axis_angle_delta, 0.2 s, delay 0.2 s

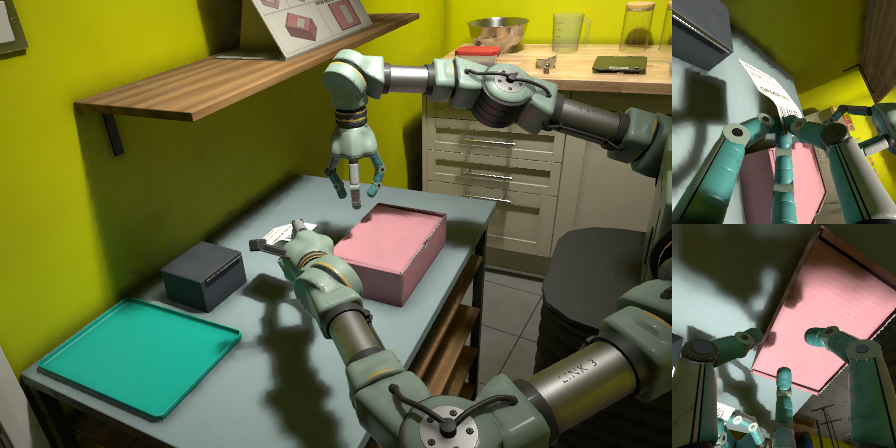R 620 2 954, 0 0 -100, -100 7 0, 50, tips 0 -33 147, 28 16 147, -28 16 146. L 648 184 941, 68 -70 -20, 14 -15 98, 0, tips 0 7 146, 6 -2 145, -5 -3 146. Base. Camera 159 848 1413, 46 -75 -48, -87 -48 -8

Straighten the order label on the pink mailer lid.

right position: 0.0 0.0 0.0; gripper: 5.0; thumb: 0.0 -0.1 0.0; index: 0.0 0.0 0.0; middle: -0.1 0.0 0.0
left position: 0.0 0.0 0.0; gripper: 1.7; thumb: 0.0 -1.9 -1.1; index: -2.1 1.2 -1.7; middle: 2.2 1.3 -1.8
base: 0.0 0.0 0.0
